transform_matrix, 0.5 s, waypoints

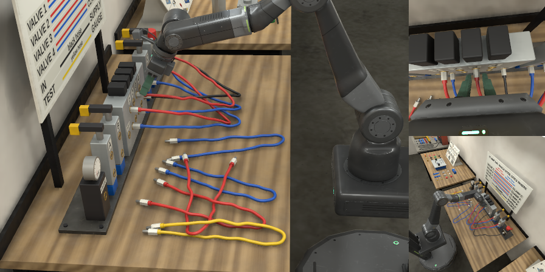R 725 -18 147, 48 1 -88, 1 -100 0, 25. Base. Camera 302 1563 1025, 14 -83 -54, -99 -13 -5
matrix: 0.879 0.010 0.477 0.725 0.009 -1.000 0.006 -0.018 0.477 -0.001 -0.879 0.147; gripper: 0.025
base: 0.000 0.000 0.000

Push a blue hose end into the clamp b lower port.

matrix: 0.870 -0.084 0.487 0.683 -0.074 -0.996 -0.039 0.052 0.488 -0.002 -0.873 0.166; gripper: 0.029
